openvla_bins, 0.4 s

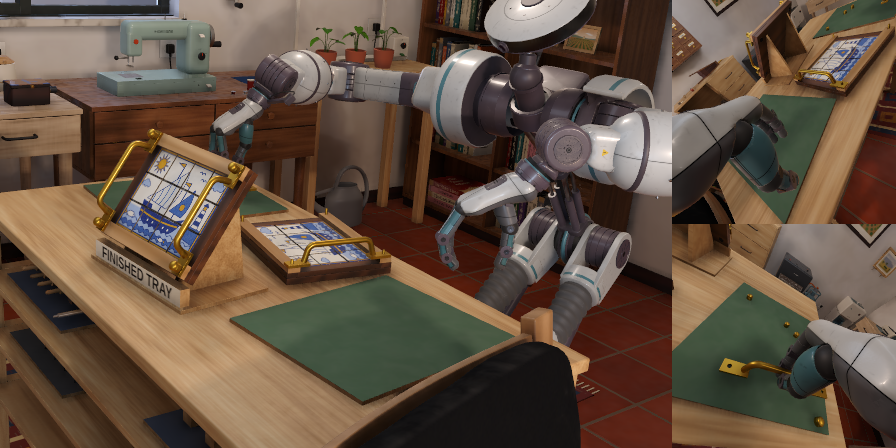R -260 -142 2284, -8 94 32, -91 7 -41, 0, tips 21 51 152, 29 63 155, 6 61 152. L 250 60 1648, -8 94 32, 100 6 6, 66, tips 21 -15 153, 30 -101 155, 5 -101 154. Base. Camera 693, 8 -94 -32

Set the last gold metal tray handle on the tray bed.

129 113 123 128 128 128 0 128 128 128 128 128 128 128 128 128 128 128 128 128 128 128 141 128 128 128 128 128 128 128 128 128 128 128 128
